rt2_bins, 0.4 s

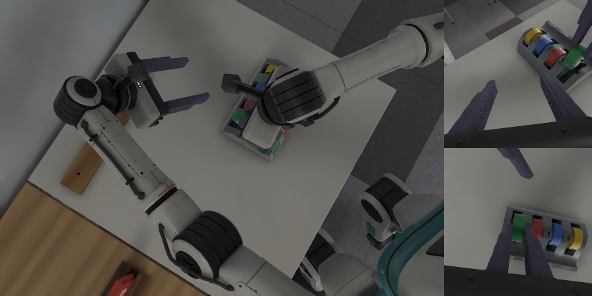R 474 134 128, 22 9 -97, 44 -90 2, 18. L 604 178 125, -9 -72 -69, -99 12 0, 74. Base. Camera 335 297 971, 14 -10 -98, -60 -80 -1

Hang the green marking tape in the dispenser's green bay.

0 126 129 127 129 131 117 254 128 128 128 128 128 128 108 128 128 128
